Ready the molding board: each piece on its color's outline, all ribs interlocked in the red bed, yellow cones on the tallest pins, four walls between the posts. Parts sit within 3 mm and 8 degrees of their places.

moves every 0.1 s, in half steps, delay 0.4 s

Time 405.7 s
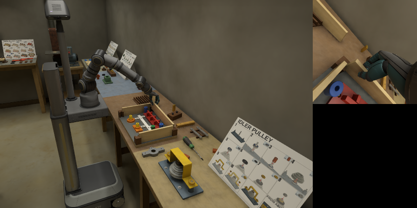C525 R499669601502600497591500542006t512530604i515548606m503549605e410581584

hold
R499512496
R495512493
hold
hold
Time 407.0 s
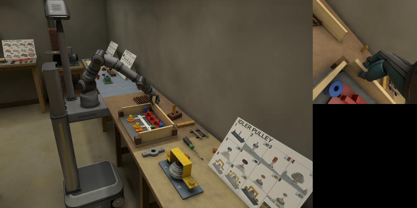C525 R499669601502600497591500542006t513529605i518548606m503549605e411581584

hold
Rt502529485i499479490m501491496
Rt504534481i498475487m501489495
Rt504535481
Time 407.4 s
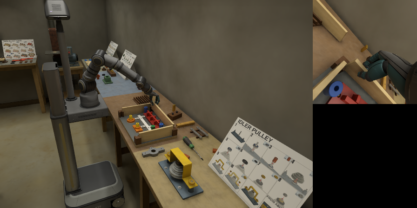C525 R499669601501600497591500542006t513529605i517548606m503548605e410581584

Ri498474486
hold
R499514498
R499516498
R500518500
R500520500
R500522500
Rt504534480m500487493
hold
R499522498
hold
Rm504489495
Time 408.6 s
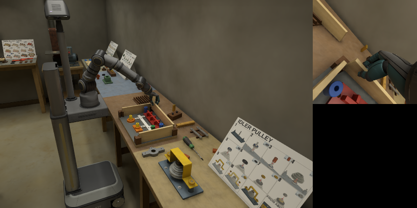C525 R499670601502600497591499542005t513530604i518548606m504548605e411581584

hold
hold
hold
hold
R500514500
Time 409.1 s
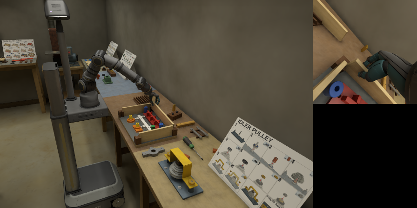C525 R499670601502600497591499542005t513530604i518547606m501548604e411581584

R500510500
R500504500
R500500500t503527487i498481491m500491496
Rt501510497i499493498m500497499
Rt500499500i500501500m500501500
Rt500499500i500501500
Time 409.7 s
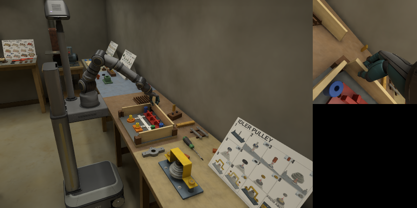C525 R499670601502600497591499542005t513530604i518547606m505548605e411581584

Rt500498499i500501499m500502499
Ri500502499m500502499
Rt500495500i500507500m500506500
Rt500494500i500509499m499507500
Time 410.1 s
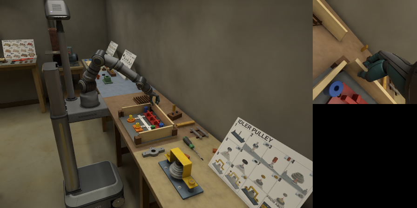C525 R499670601501600497591500542007t513529604i518548606m505549605e410581584

Rt500495501i500506500m499505501
hold
R502500499
R507498488499500498500i499499500
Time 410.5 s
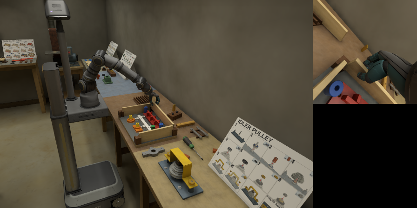C525 R499670601501600497591500542013t513526604i518552605m505552604e411581584

R512496475496500498500
R522494454493500497500
R531494435492500496500
R538498418491500497500
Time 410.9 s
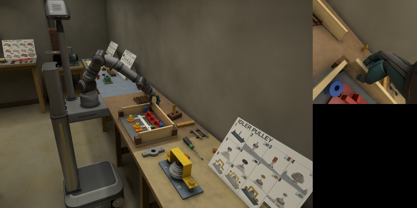C525 R499670601501600497591500542024t513521605i518558605m504557605e411581584

R542502409489500495500
R543506403488500496500
R543506400487500495500
R544506397487500495500
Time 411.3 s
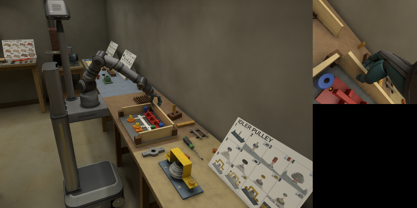C525 R503669594503600494591500542023t513521605i517557605m504557605e411582583

R544506397488500493500
R544506397488500493500
R545508399488502493500
R544508402487502495500
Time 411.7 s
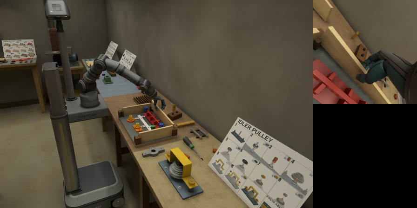C525 R509670579505599488591501542023t513521605i517557605m504557605e415587578

R545508403487500495500
R542508409487500495500
R537506416488500493500
R530506431
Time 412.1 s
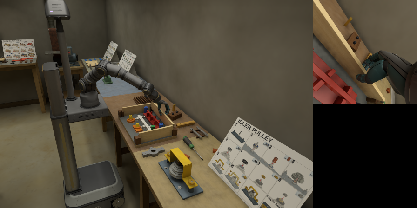C525 R517671562508598482591500542023t513521605i517557605m504557605e419594573

R523504448492500496500
R513502469
R507500485
hold
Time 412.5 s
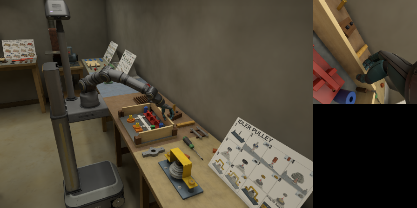C525 R523672548510596476591501542023t513521605i517557605m504557605e424603569

hold
hold
Rt500503500i500497500m500497500
Rt500506500i500495500m500495500
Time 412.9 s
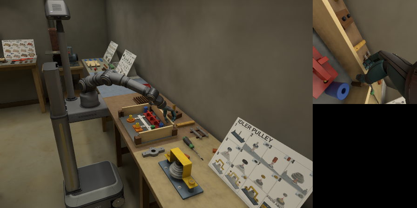C525 R525672543512596473591501542023t513521605i517557605m504557605e426608568

Rm500495500
Rt500505500i500495500m500495500
Rt500505500i500495500m500495500
Rt499505500i500495500m500495500
Rt499503500m500499500
Rt501510497i500494498m500497498
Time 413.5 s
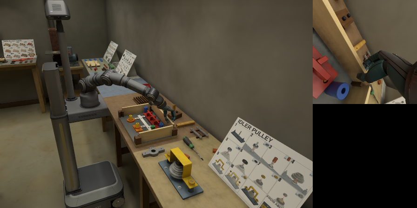C525 R525672543512596473591501542015t513525605i517553605m504553605e426609568

Rt502519492i500488495m500493496
Rt503526487i499483492m500490495
hold
R501496502t503526488i499482492m500490496
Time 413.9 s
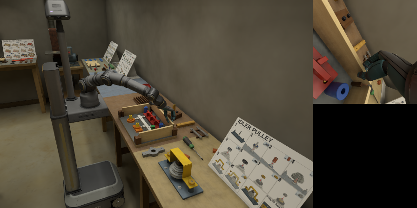C525 R525672543512596473591501542009t513528605i517550606m504550606e426608568

R500494500
R502492499
R502490499
R502488499
R502486499
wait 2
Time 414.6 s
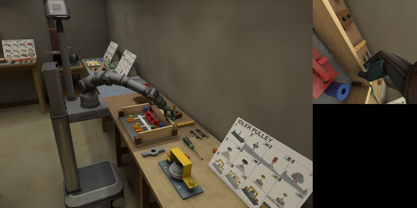C525 R525672543512596473591501543006t512530604i514548605m502549605e426609568

hold
R500486500t504533482i502478489m502488494
Rt504534480i502477488m502487493
R499486503t504535480
R496488505m499486493
R496488508
R496486508
R496484508
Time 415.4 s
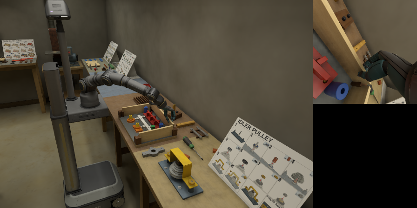C525 R526672543511596474590501543006t513530604i516548605m504549606e426609568

hold
R496482508
hold
R496482508
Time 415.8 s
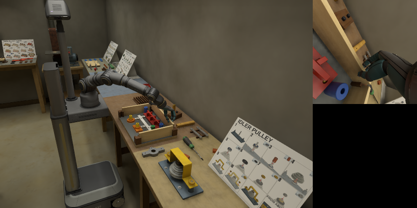C525 R526672543512596473591501542006t513530604i517548605m500548605e426608568

hold
hold
Rt505536480m504488494
hold
hold
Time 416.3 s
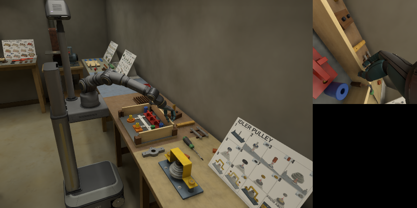C525 R526671543512596473591500542006t513530604i517548605m500548605e425607569

hold
R498502501
R498506501503500501500
R498508501504500502500
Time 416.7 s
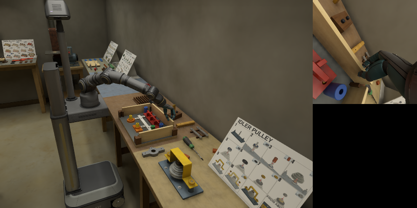C525 R525669544512596473591500542005t513530604i517548605m501548605e425606569

R500510500
R500510500504500502500
R500510500504500502500
R500510500504500502500
R500510500504502502500
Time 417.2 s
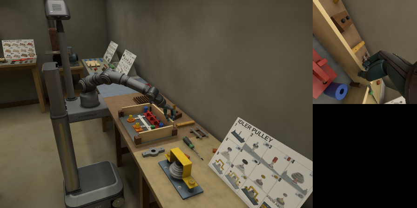C525 R525670544512596473591500542005t513530604i517548605m502548605e425607569

R500512500504502502500
R500510500
R500508500
R501504502501500502500
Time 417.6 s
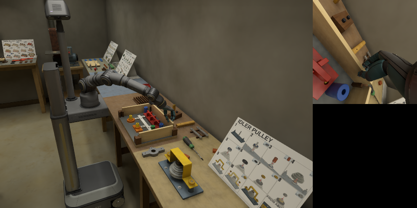C525 R525672543511596476591500542005t513530604i517548605m502548605e426609568

hold
hold
hold
R498502501
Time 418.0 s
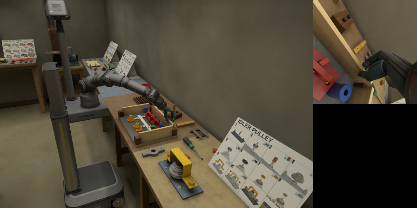C525 R525674543510597477591500542005t513530604i518548605m502548605e427610568

hold
hold
Rt504528487i499482492m501491496
Rt501510497i500494498m501497499
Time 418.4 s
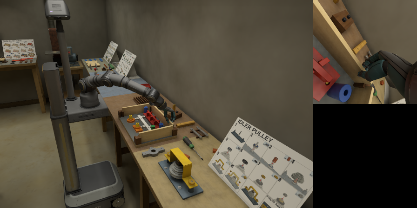C525 R525674543510597477591501542005t513530604i518548605m502548605e427611568

Rt500499500i500501500m500501500
Rt500499500i500501500m500501500
Rt500498500i500502500m500502500
Rt500498500i500502500m500502500
Rt500494499i500505499m500505499
Rt500493500i500508500m501507500
Rt500495500i500506500m501505500
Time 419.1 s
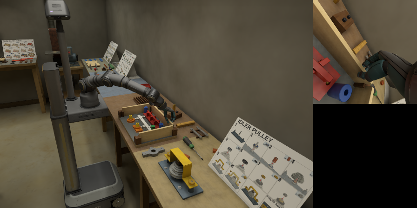C525 R525674543510597477591501542009t513528605i518550606m502550606e427611568

Ri500503500
R501496502
R501490502
R501478502
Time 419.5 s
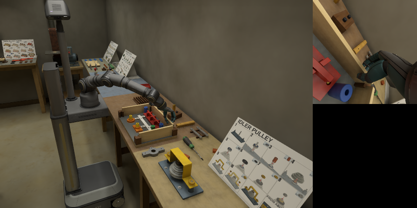C525 R525674543509597477591501542018t513524604i517554605m502554605e427611568

R500464500
R500454500
R500450500
R500452500
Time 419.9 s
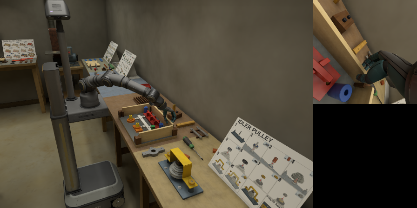C525 R525673543510597477591501542023t513521605i517557605m503557605e427611568

R500466500
hold
hold
hold
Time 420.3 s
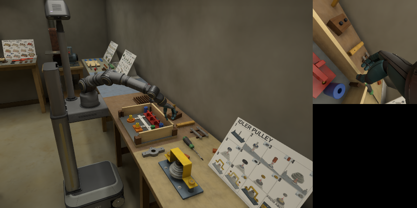C525 R525668543510597477591501542023t513521605i517557605m503557605e426608569

hold
R496492519
R491486540503500501500t500501500i500499500
R483476567e474446511
